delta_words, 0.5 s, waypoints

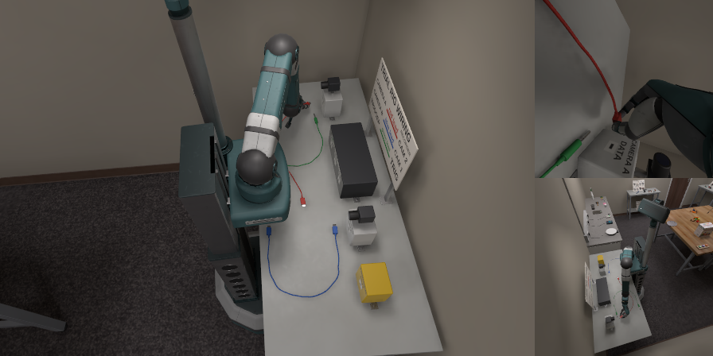R 104 1095 1104, 65 67 36, -48 0 88, 4, tips 14 31 124, 16 58 125, 7 43 65. Base. Camera 2024, -5 84 54, 100 6 0

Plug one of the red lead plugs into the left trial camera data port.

R right 1 up 43 tipaway 0 close 4t505530487i506472485m500502497 B500500500
